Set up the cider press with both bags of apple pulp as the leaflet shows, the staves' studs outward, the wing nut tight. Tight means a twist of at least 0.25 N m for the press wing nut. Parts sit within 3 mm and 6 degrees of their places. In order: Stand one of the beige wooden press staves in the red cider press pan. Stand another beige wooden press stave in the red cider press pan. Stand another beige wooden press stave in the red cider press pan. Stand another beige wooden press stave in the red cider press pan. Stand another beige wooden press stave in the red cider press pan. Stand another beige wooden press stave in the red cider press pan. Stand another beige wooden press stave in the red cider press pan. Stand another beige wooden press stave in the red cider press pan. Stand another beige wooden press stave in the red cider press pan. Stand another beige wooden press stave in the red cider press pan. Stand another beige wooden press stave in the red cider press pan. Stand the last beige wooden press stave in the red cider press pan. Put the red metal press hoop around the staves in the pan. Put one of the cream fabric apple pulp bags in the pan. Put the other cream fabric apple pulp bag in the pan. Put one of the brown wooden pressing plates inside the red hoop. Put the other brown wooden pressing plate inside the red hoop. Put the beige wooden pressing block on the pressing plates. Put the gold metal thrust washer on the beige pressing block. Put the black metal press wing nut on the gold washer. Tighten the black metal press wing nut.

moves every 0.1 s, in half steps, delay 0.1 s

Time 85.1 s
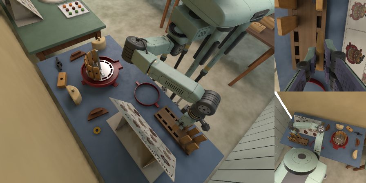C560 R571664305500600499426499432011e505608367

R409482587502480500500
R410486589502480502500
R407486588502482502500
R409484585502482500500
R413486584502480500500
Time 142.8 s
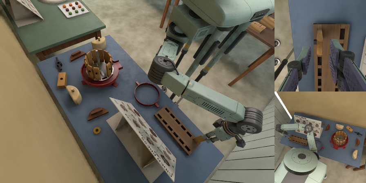C560 R611667287499600500422499438030e537612340

R494546501
R496548503
R498536502
R500524502
R502514502
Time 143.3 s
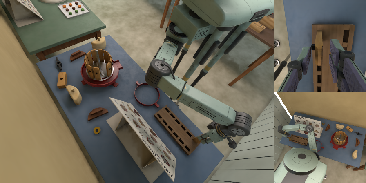C560 R609678287500600500422500438030e535617339

R500506500500500500470
R500502500
hold
hold
hold
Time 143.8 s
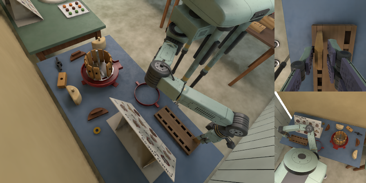C560 R610679287500600500422501438015e535617339

hold
hold
hold
R500496500
R500480498
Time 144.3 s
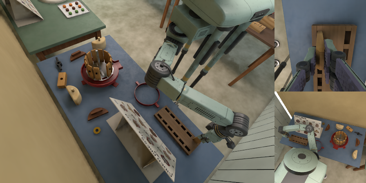C560 R610679287500600500422501438011e535617339

R500464498
R500456500
R491456504500504500500
R463454520500514500500
R434458537500522500500
